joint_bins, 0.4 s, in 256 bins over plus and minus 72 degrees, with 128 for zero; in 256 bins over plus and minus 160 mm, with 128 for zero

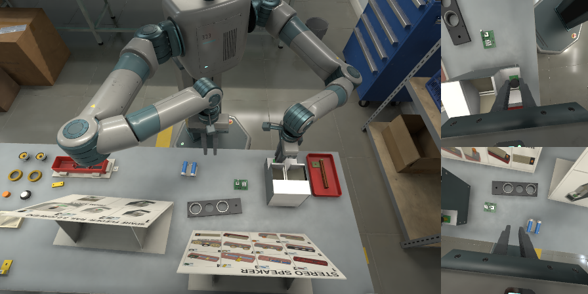R joints 95 47 -90 141 -93 95 -55, 434 -216 176, 14 -9 -99, -52 -85 0, 24. L joints 73 17 -73 101 77 -105 -41, 562 19 111, -2 0 -100, -85 52 1, 25. Torso joints 669. Base. Camera 823 -392 919, -45 25 -86, 50 87 0

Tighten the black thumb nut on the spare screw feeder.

128 128 128 128 128 128 128 46 131 129 124 128 130 132 68 45 128 128 128 128
